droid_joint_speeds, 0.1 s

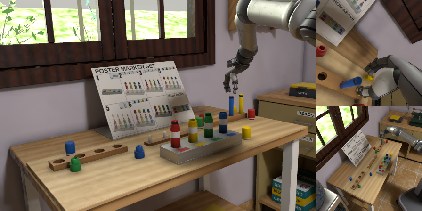R joints 126 60 -75 63 86 -37 -65, 149 -761 141, 0 0 -100, 34 -94 0, 36, tips 12 15 104, 20 64 105, 5 64 105, -8 34 55. Torso joints 831. Base. Camera 444 533 365, 2 -98 -21, -100 -1 -4

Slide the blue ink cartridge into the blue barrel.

[0.01, 0.01, 0.00, -0.01, -0.01, 0.00, 0.00, 0.55, 0.000, 0.000, 0.000, 0.000, 0.000, 0.000, 0.000, 0.000, 0.000, 0.000, 0.000, 0.000, 0.000, 0.000, 0.000, 0.00]
